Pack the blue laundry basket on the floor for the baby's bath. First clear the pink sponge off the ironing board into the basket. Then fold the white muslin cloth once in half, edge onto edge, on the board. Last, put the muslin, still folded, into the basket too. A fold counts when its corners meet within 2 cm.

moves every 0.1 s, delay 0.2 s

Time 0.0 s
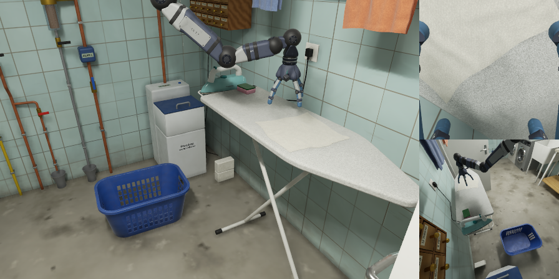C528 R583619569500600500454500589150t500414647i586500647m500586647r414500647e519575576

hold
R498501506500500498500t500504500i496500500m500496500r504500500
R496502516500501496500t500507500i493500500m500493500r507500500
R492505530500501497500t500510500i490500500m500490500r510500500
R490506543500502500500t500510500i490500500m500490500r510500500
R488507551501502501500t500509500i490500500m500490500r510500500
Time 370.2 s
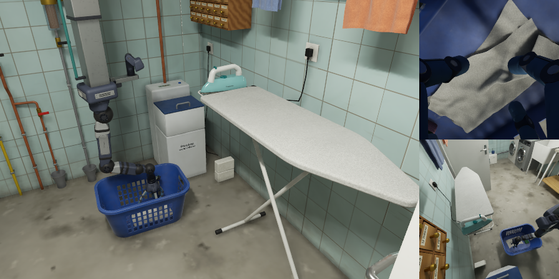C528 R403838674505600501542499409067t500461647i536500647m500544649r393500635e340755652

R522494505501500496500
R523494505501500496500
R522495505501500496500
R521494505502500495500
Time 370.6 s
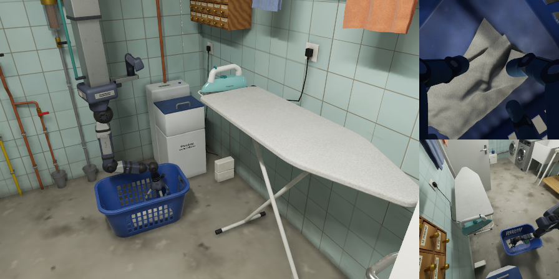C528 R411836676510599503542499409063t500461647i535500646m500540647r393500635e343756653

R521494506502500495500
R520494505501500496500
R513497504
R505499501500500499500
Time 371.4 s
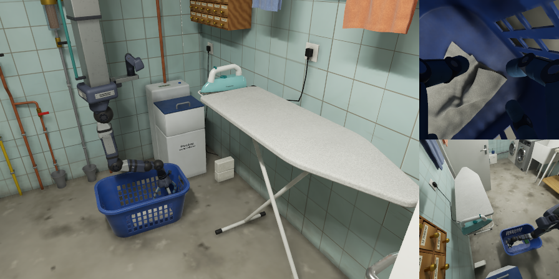C528 R424832679519598506542497409063t500461647i535500646m500539647r393500635e350756655

R500513496499500503500
R500526490497500507500
R501530488497500509500
R501529488497500509500
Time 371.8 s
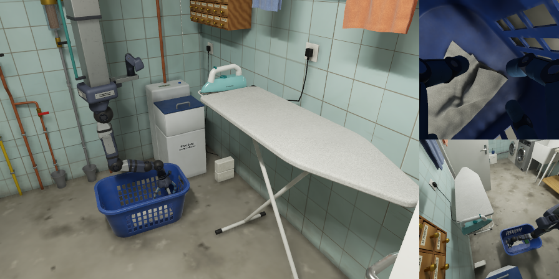C528 R424834678517598505542497409063t500461647i535500646m500539647r393500635e351756656

R500529489498500508500
R500526490498500507500
R500519493499500505500
R500513496499500502500
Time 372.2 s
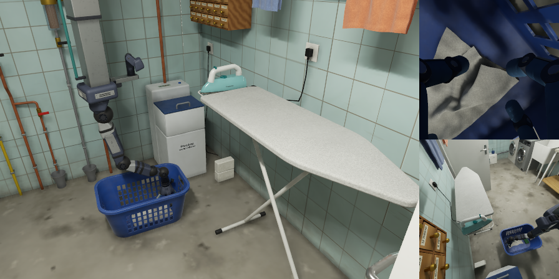C528 R424847673504600501543499410063t500461647i535500646m500539647r393500635e363754658

R499511498
R499512500
R501511500
R501511500
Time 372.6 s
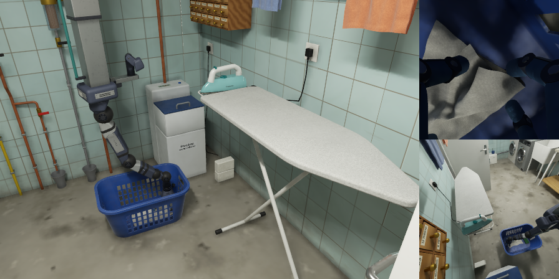C528 R423854671500600500543500410063t500461647i535500646m500539647r393500635e370752659

R501511500
R499510500
R500505500
hold
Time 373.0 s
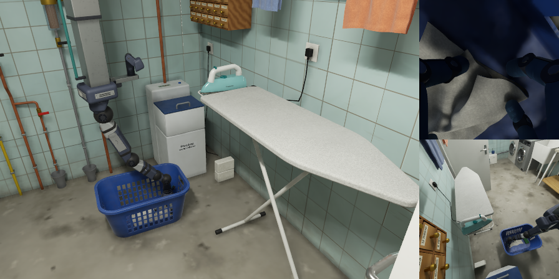C528 R423859671500600500543500410063t500461647i535500646m500539647r393500635e376751661

R499501499
hold
hold
Rt500488500
Rt500476501
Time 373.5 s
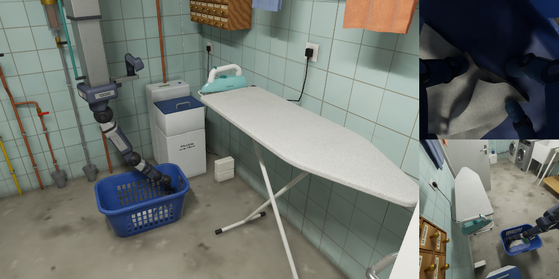C528 R424861671500600500543500410062t500461646i535500646m500539647r393500635e378750661

Rt500479501
Rt500485500
Rt500490500
Rt500492501
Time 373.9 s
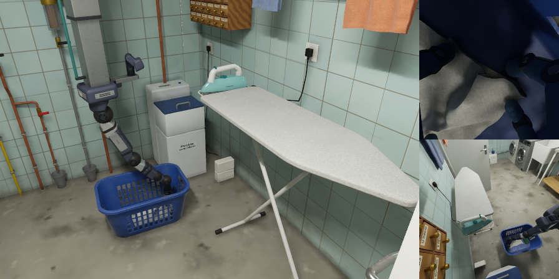C528 R424861671500600500543500410083t500440647i535500646m500539647r393500635e378750661

Rt500493501
Rt500493501
Rt500493500
Rt500492500
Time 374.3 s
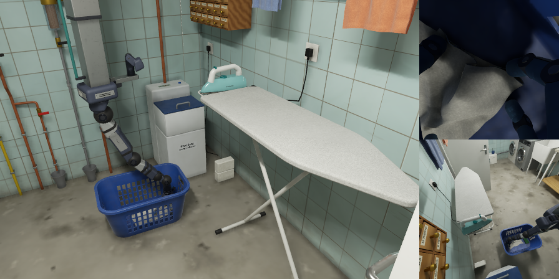C528 R424861671500600500543500410091t500431648i535500646m500539647r393500635e378750661

Rt500492499
Rt500492499
Rt500492499
Rt500494499
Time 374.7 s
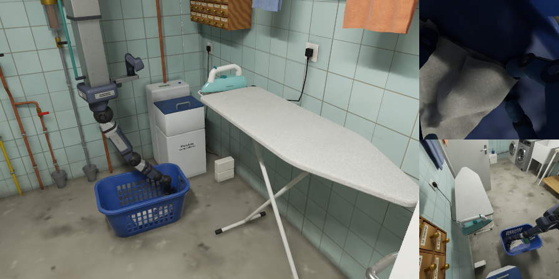C528 R424861671500600500543500410102t500420647i535500646m500539647r393500635e378750661

hold
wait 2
Rt500501500
R500499500
R500492500
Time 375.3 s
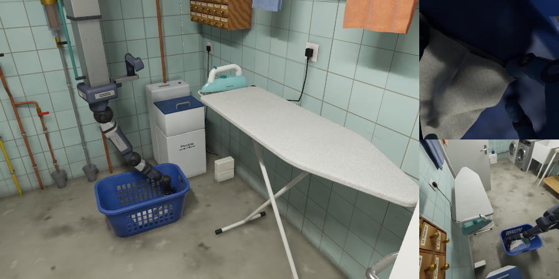C528 R424861671500600500543500410108t500415647i535500646m500539647r393500635e378750661

R500485501
R498482503500500499500
R497481506501500498500
R496479510502500495500
